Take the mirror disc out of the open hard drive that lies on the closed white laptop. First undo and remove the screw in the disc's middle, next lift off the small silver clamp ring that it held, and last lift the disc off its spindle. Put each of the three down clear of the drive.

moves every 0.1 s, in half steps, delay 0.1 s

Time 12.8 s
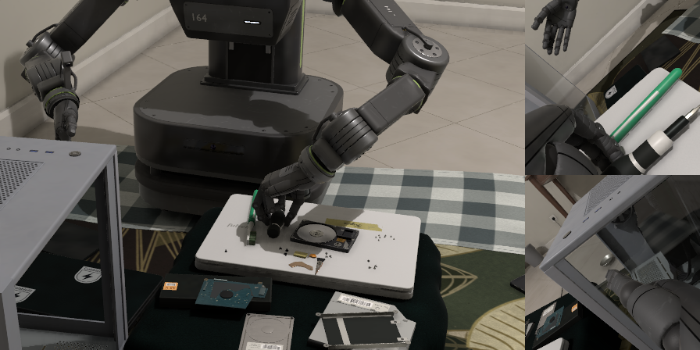C525 R430639574590526465459527413000t544572574i514580607m503577604r488580602l469584585e381637680 L508663551492600501598508482018t513476604i519445605m505445605r491465547l482465543e571613604

Rt478471494i500476498l509462463
Rt487483496l506489475
Rt494493497i500497499m500499495r500499494l502500490
Rt497498498i500496499m500500496r500501496l501500496
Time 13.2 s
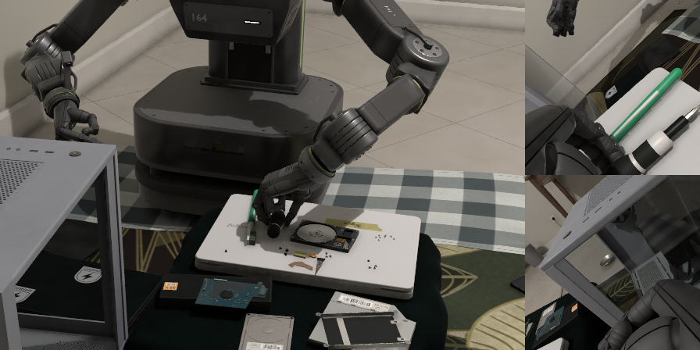C525 R430639574590526465459527413000t520539569i514545606m505536566r492533559l481532554e381637680 L508663551492600501598508482018t513476604i519445605m505445605r491465547l482465543e571613604

R504504498499498502500t499499499i500497499 L501500498497502501500
R515504495493496508500t499499499l500500499 L500490500491502504500
R530506492488490514500i500499500 L503476499482504508500
R546506487481486521500 L504460500471506511500
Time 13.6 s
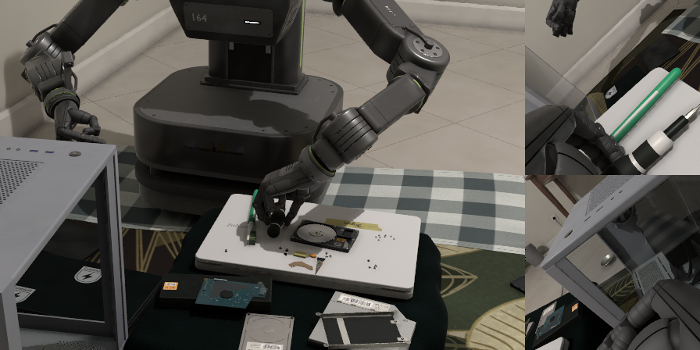C525 R430639574590527466459526413000t519538568i514541605m505536562r492534556l482532550e381637680 L508662551491600500598509482018t513476604i519445605m505445605r491465547l482465543e571613605

R558508483475482527500 L508448502463510513500
R564508481472480533500 L509442505459510516500
R566508480470478533500 L510444503458512517500
R568510481470478533500 L512452500457510519500
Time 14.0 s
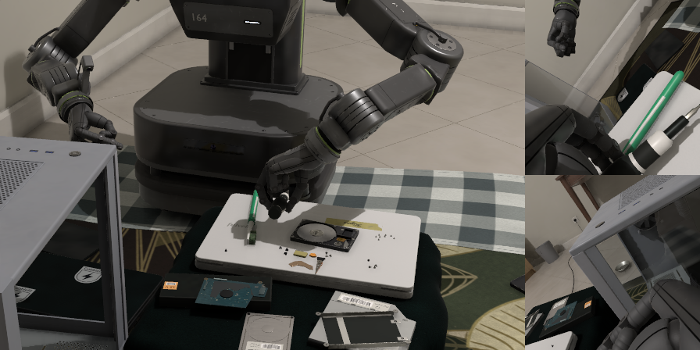C525 R440640571588536470466507406000t518537567i515540604m505536562r492534556l481532550e384638674 L509653551483596479596512475018t513476604i519445605m505445605r491465547l482465543e581610610

R569510480471478532500 L515462497457510519500
R569510480472478533500 L519472495455510518500
R568508481472478533500 L522478494455510518500
R568510481470478533500 L523482492456510516500
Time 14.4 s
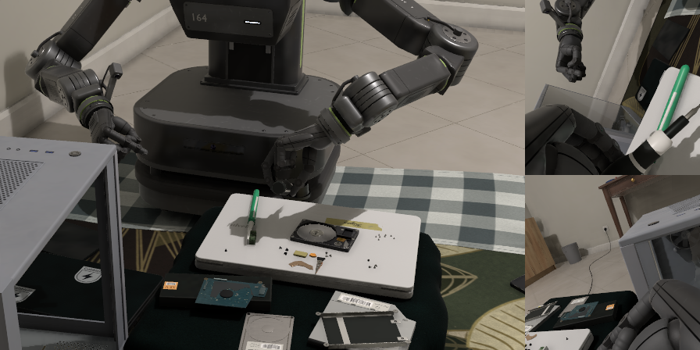C525 R451642568584548474478486403000t518537567i515540604m505536562r492534556l481532550e388639666 L511646550471586458593515466018t513476604i519445605m505445605r491465547l482465543e588609616

R568510481470478533500 L523486492456510516500
R568510481471478532500 L524486491456510516500
R568510481472478533500 L524488491457510519500
R568508481471478532500 L524488491457512519500
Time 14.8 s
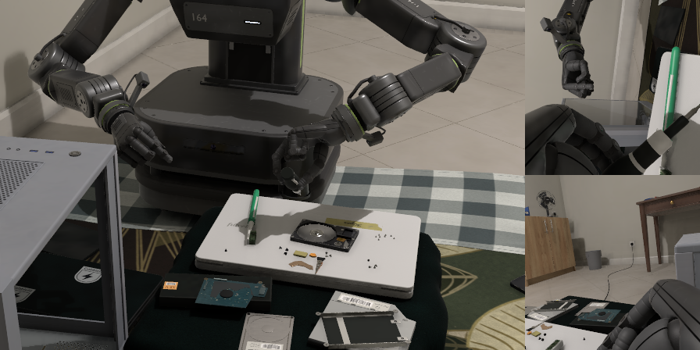C525 R462643565577559475494468406000t518537567i515540604m505536562r492534556l481532550e391637659 L514643548461570441589514457018t513476604i519445605m505445605r491465547l482465543e593610622

R568508481470478533500 L522488490457512519500
R570510482470478533500 L522488490456510516500
R570510482470478533500 L522488490456510516500t501478492r500499499
R570510482472478533500 L522488490455508518500
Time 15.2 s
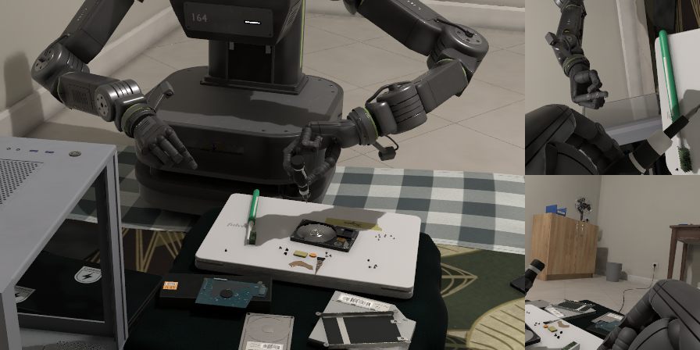C525 R473644562568568474513453413000t518537567i515540604m505536562r492534556l481532550e396635651 L518640547450550429585512448018t513476604i519445605m505446605r491465547l482465543e594614627

R568510481472478533500 L523488488455510518500
R570510482472478533500 L523488488455510518500
R570510482470478533500 L523490488455510518500
R570510482471478532500e533466450 L523490488455508518500
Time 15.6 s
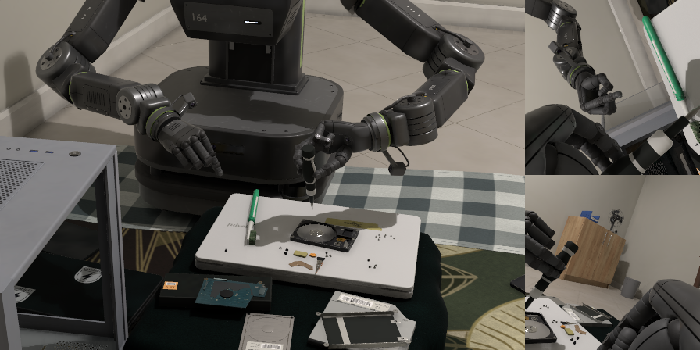C525 R484646559558576470533445424000t518537567i515540604m505536562r492534556l481532550e401631642 L521636545442526423581507441018t513476604i519445605m505445605r491464547l482465543e592621630

R570510482471480532500e533456445 L523496488459508516500
R570514478473480531500 L518510489468506512500
R571522472475482527500 L511526493479504509500
R577536458481486521500e570460446 L503538495
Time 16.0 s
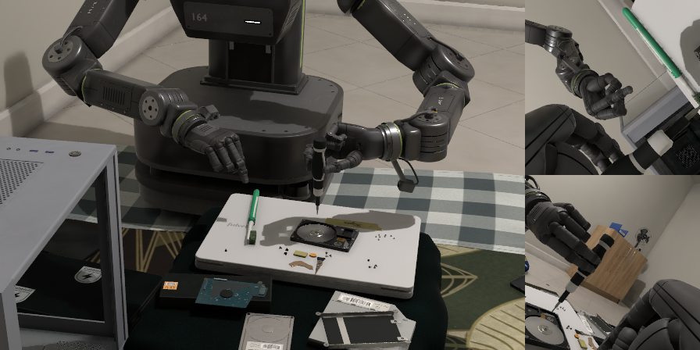C525 R496648556548580464551441438000t518537567i515540604m505536562r492534556l481532550e408624633 L524635543437504423577501437018t513476604i519445605m505445605r491464547l482465543e588627631

R577548450488490514500 L499538497495500501500
R571554444 L498528499
R559550449
R546542455
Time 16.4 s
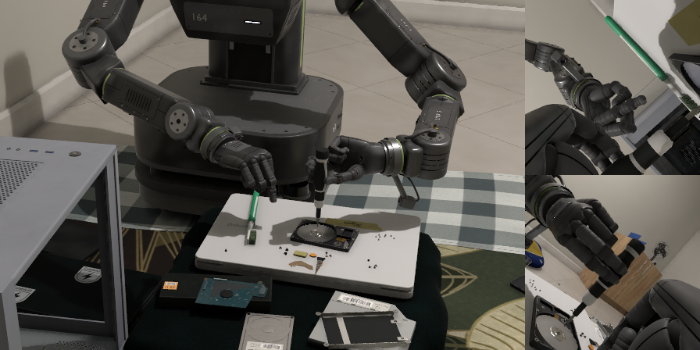C525 R507655548544581461560441445000t518537567i515540604m505536562r492534556l481532550e422618624 L525640543437500423577500437018t513476604i519445605m505445605r491464547l482465543e586629632

R533530466500502500500
R519520479
hold
hold
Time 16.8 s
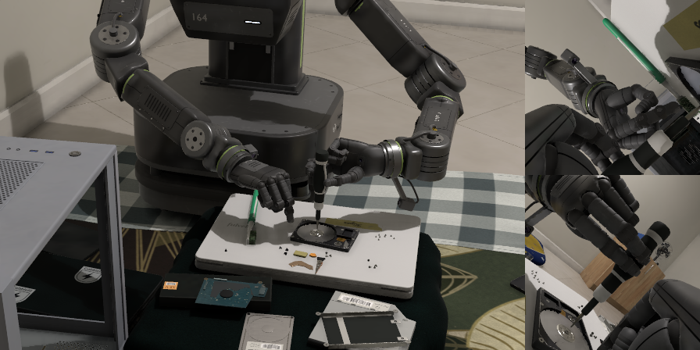C525 R512659543543581460559441445000t518537567i515540604m505536562r492534556l481532550e431615622 L525640543437500423577500437018t513476604i519445605m505445605r491464547l482465543e586629632

hold
hold
L499504497
L499506497
L499510497
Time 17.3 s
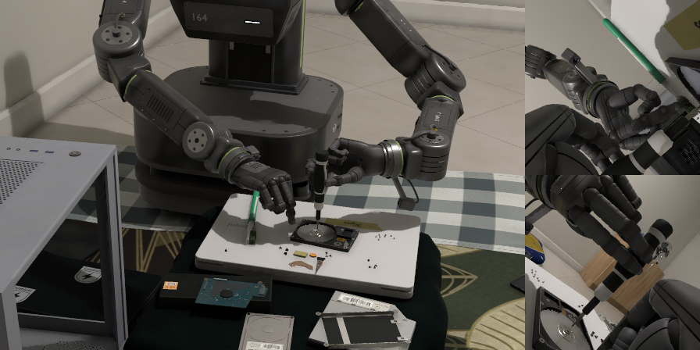C525 R513659543543581460559441445000t518537567i515540604m505536562r492534556l481532550e431615623 L525640543437500423577500437018t513476604i519445605m505445605r491464547l482465543e586629632

L498510499
hold
hold
hold
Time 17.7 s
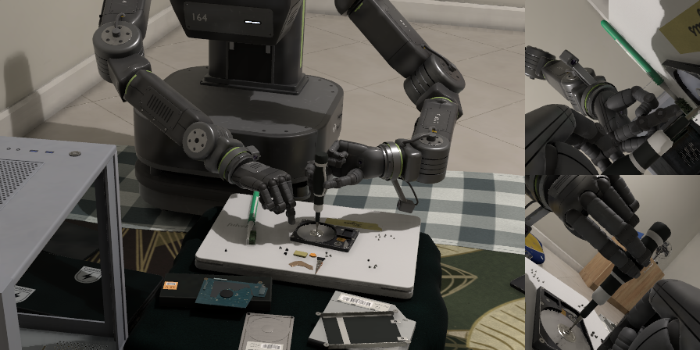C525 R513659543543581460559441445000t518537567i515540604m505536562r492534556l481532550e431615623 L524641543437500423577500437018t513476604i519445605m505445605r491464547l482465543e586630632

L499504497
hold
L499506497
L500508500
L500510500
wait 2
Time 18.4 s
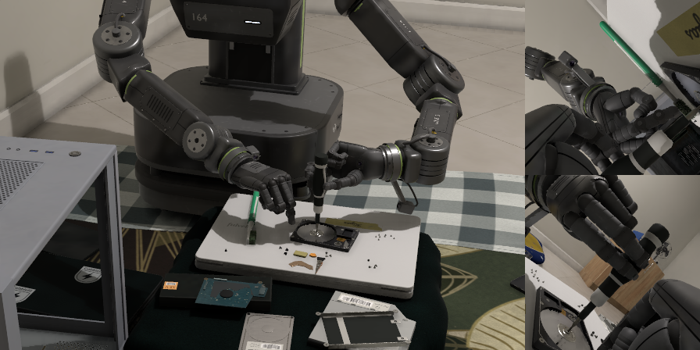C525 R513659543543581460559441445000t518537567i515540604m505536562r492534556l481532550e431615623 L524642543437500423577500437018t512476604i519445605m505445605r491464547l482465543e585630632

hold
R507508492 L499506497
R514510487
R523514483
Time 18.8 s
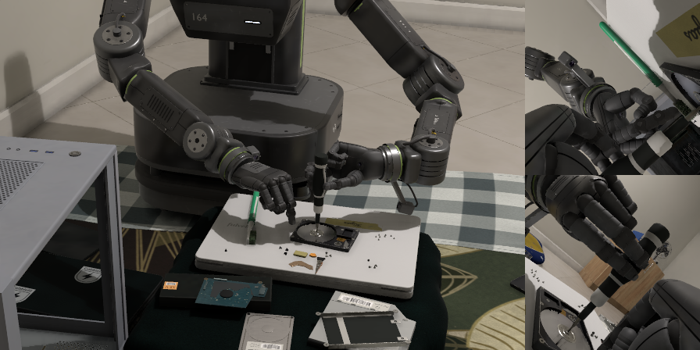C525 R513659543543581460559441445000t518537567i515540604m505536562r492534556l481532550e431615623 L524642543437500423577500437018t512476604i519445605m505445605r491464547l482465543e585630632

R529516482
R527520485
R519520488
hold
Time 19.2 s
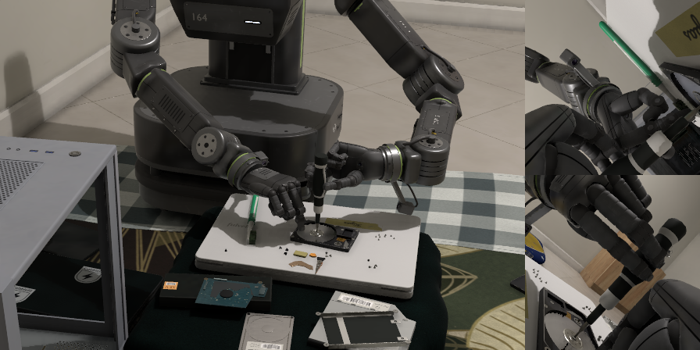C525 R517661541543581460559441445000t518537567i515540604m505536562r492534556l481532550e440613622 L524642543437500423577500437018t512476604i519445605m505445605r491464547l482465543e585630632

R506512494500500500500
hold
hold
hold
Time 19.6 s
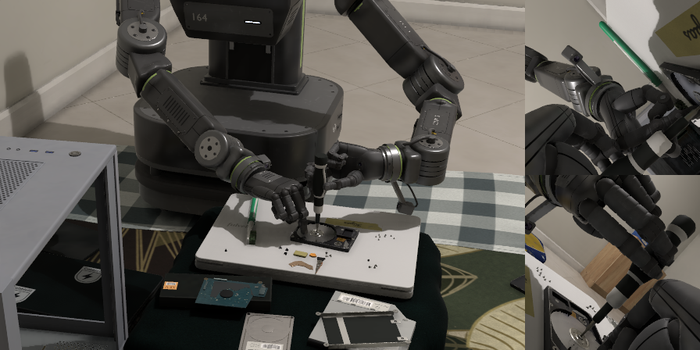C525 R518662541543581460559441445000t518537567i515540604m505536562r492534556l481532550e441613622 L524642543437500423577500437018t512476604i519445605m505445605r491464547l482465543e585630632

hold
hold
R499508493
hold
R500508491
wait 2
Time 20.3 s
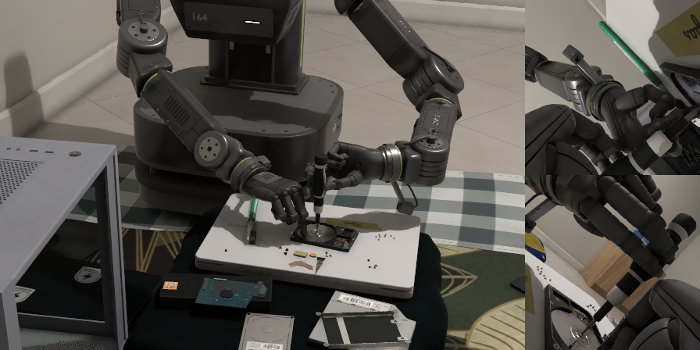C525 R518663541543581460559441445000t518537567i515540604m505536562r492534556l481532550e442613622 L524642543437500423577500437018t512476604i519445605m505445605r491464547l482465543e585630632

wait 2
R500508496
hold
R501512494
R501512494
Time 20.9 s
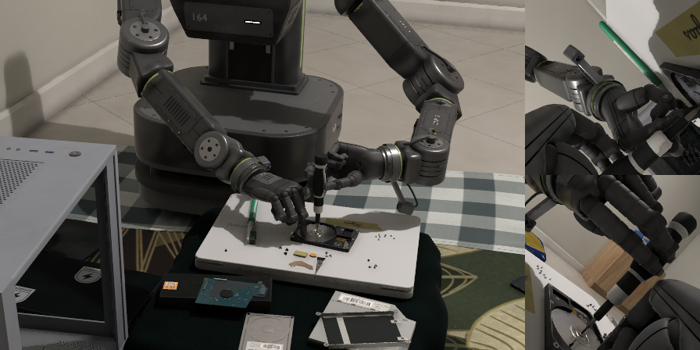C525 R518663541543581460559441445000t518537567i514540604m505536562r492534556l481532550e442613622 L524642543437500423577500437018t512476604i519445605m505445605r491464547l482465543e585630632

R501512494
R501514494
R501506494 L499504497
hold
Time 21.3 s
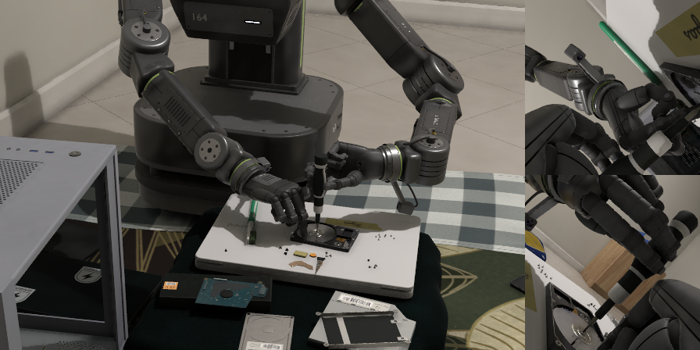C525 R518663541543581460559441445000t518537567i514541605m505536562r492534556l481532550e443613622 L524642543437500423577500437018t512476604i519445605m505445605r491464547l482465543e585630632

hold
hold
hold
Li499513496
R501508498
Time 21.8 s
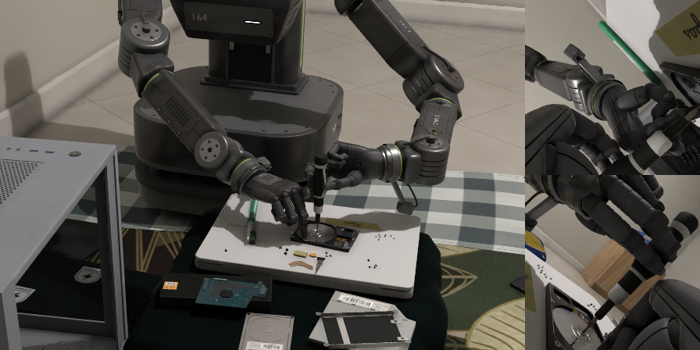C525 R518663541543581460559441445000t518537567i514540605m505536562r492534556l481532550e443613622 L524642543437500423577500437018t512476604i519445605m505445605r491464547l482465543e585630631

R499506513
R499506527i500499500
R502504533
R509502533500498500500
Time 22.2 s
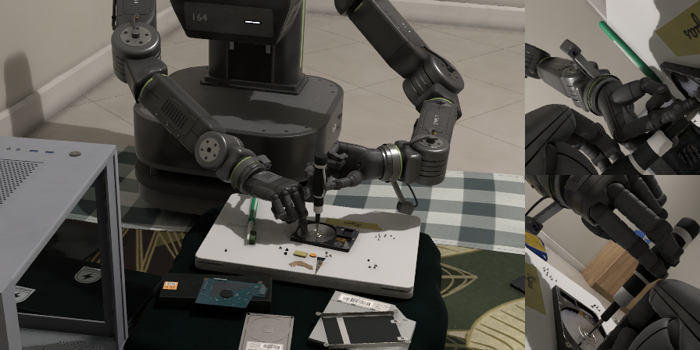C525 R518663545543581460559441445000t518537567i514542605m505536562r492534556l481532550e437618624 L524642543437500423577500437018t512476604i519446605m505445605r491464547l482465543e585630631

R516502528
R525502521i501497499
R532504513
R533502507
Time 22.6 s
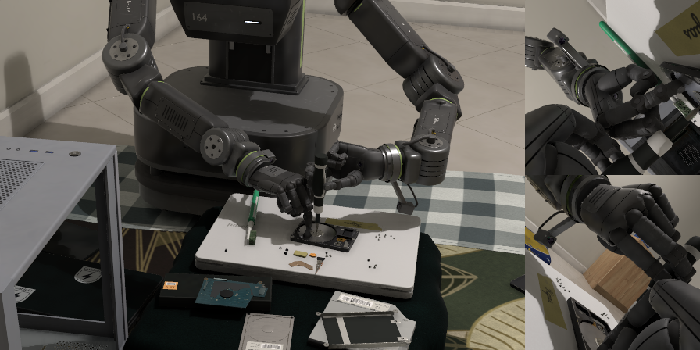C525 R521663549543581460560441445000t518537567i515540605m505536562r492534556l481532550e436623627 L524642543437500423577500437018t512476604i519446605m505445605r491464547l482465543e585630631

R526492503i500498499
R508484498i500498499
R479484488i500499500
R459488475
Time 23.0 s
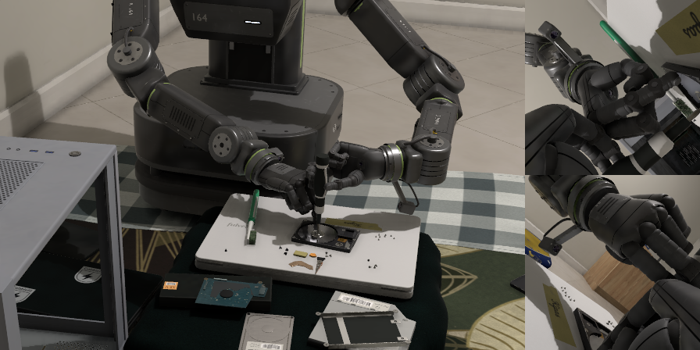C525 R523661550544581460560441446000t518537567i515538604m505536562r492534556l481532550e437624627 L525642543437500423577500437018t512477604i519447605m505446605r491464547l482465543e585630631

R462500453
R474512441i500501500
R488518449
R493520468
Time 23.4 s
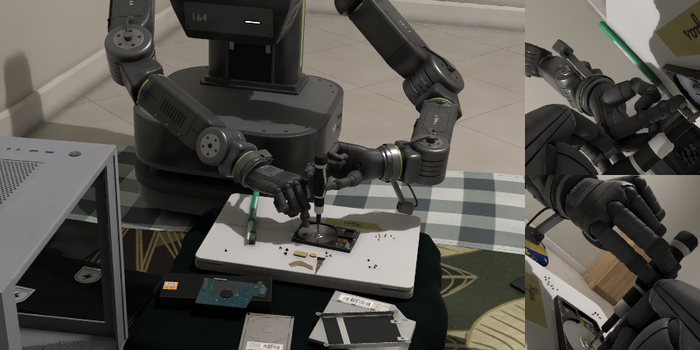C525 R518662543544581460560441446000t518537567i515539604m505536562r492534556l481532550e439614622 L524642543437500423577500437018t512477604i519447605m505446605r491464547l482465543e585630631

R495516497
R499512518
R502506529i499503501 Lt504477492
R508504530i499503501
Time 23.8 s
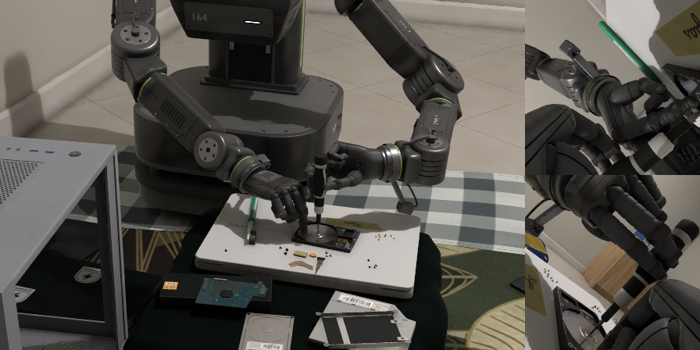C525 R518663545543581461560441445000t518537567i514541605m505536562r492534556l481532550e437617623 L524642543437500423577500437018t512477604i519447605m505446605r491464547l482465543e585630631

R517504526i499502501
R525504521i500501501e502536522
R532504513e515522513
R533500507i500497499e520510509
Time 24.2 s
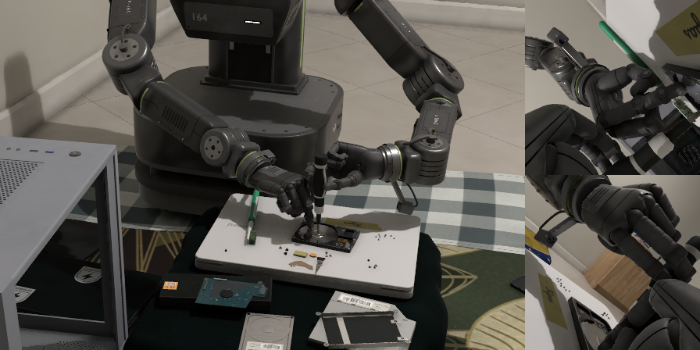C525 R521663549543581460560442445000t518537567i514543605m505536562r492534556l481532550e436623627 L524642543437500423577500437018t512477604i519447605m505446605r491464547l482465543e585630631

R526492503i500497499e511506504
R507484499e493502501
R478484490
R459488475
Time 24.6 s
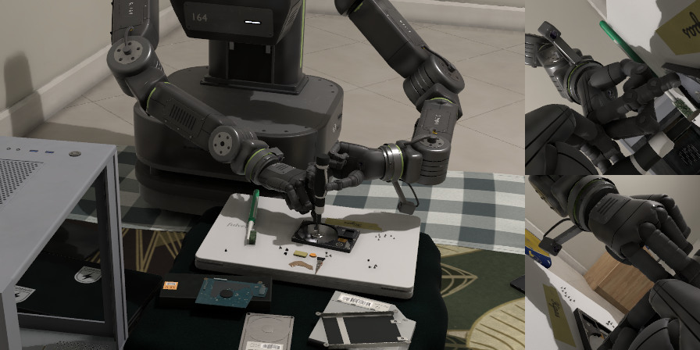C525 R523661550544581460560441446000t518537567i515539604m505536562r492534556l481532550e437624627 L525642543437500423577500437018t513477604i519447605m505447605r491464547l482465543e585630631

R462502453 Lm500509496
R475512440
R488518449
R492518470
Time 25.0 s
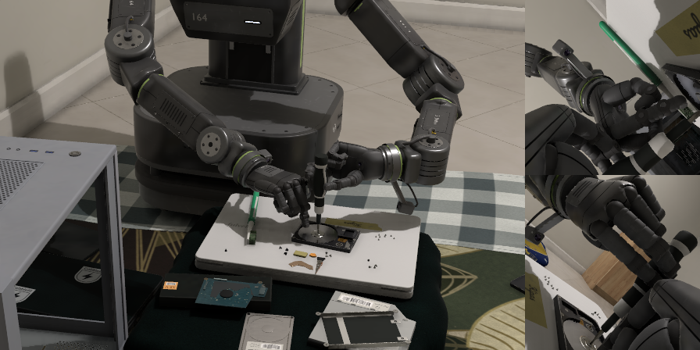C525 R518662543544581460560441446000t518537567i515539604m505536562r492534556l481532550e439614622 L524642543437500423577500437018t512477604i519447605m505446605r491464547l482465543e585630631

R494518499
R499512518
R504508530
R510504531i500501500
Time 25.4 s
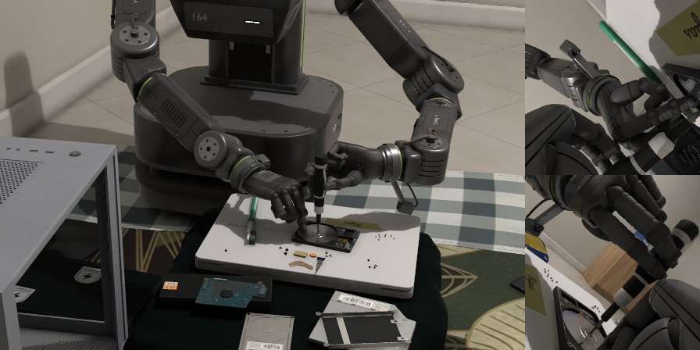C525 R518663545543581460560441445000t518537567i514540604m505536562r492534556l481532550e437617624 L524642543437500423577500437018t512477604i519447605m505446605r491464547l482465543e585630631

R517504526i500501500
R525504521i500501500
R532504513i500501500
R533502507
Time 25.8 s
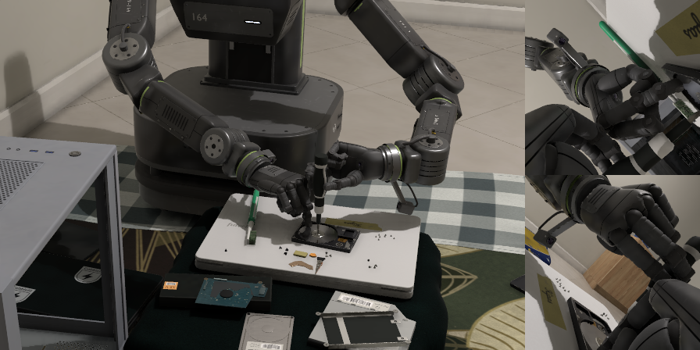C525 R521663549543581460560441445000t518537567i515539604m505536562r492534556l481532550e436623627 L524642543437500423577500437018t512477604i519447605m505446605r491464547l482465543e585630631

R526492503
R505486499
R478484490
R459488475
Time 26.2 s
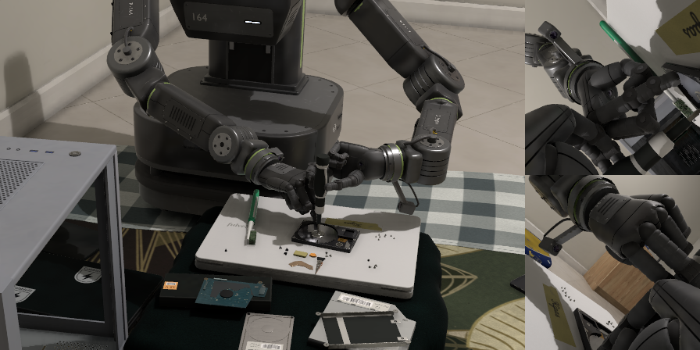C525 R523661550544581460560441446000t518537567i515538604m505536562r492534556l481532550e437624627 L525642543436500423577500436018t513477604i519447605m505446605r491464547l482465543e585630631

R462500453
R475512440i500501500
R488518449
R492520470i500501500
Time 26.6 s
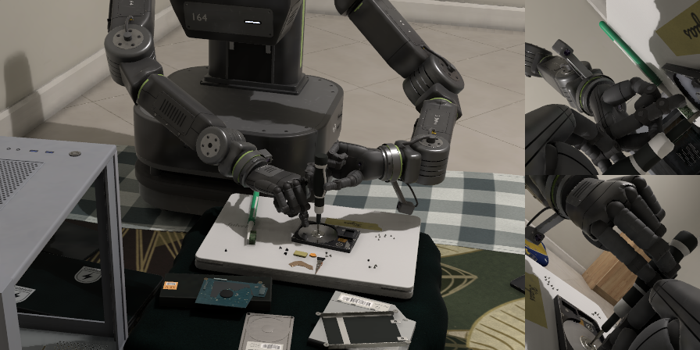C525 R518662543544581460560441446000t518537568i515538604m505536562r492534556l481532550e439614622 L524642543437500423577500437018t512477604i519447605m505446605r491464547l482465543e585630631

R494518499i499502501
R499512518
R505506528
R510504531i500501500
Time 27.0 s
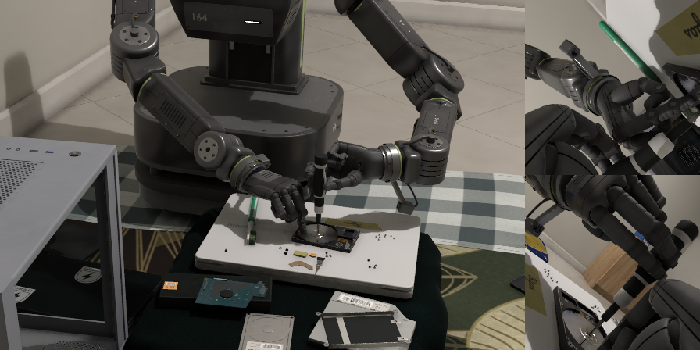C525 R518663545543581460560441445000t518537567i514540605m505536562r492534556l481532550e437617624 L524642543437500423577500437018t512477604i519447605m505446605r491464547l482465543e585630631

R517504526i500501500
R525504521
R530504512i500502501
R533502507
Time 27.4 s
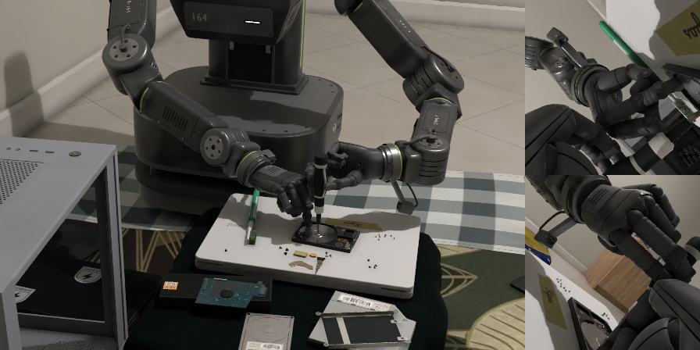C525 R521663549543581460560441445000t518537567i515540604m505536562r492534556l481532550e436623627 L524642543437500423577500437018t512477604i519447605m505446605r491464547l482465543e585630631

R524492502e511504504
R506486497e492496498
R476482489e467486488
R460486482i499500500e457482487 L497506501
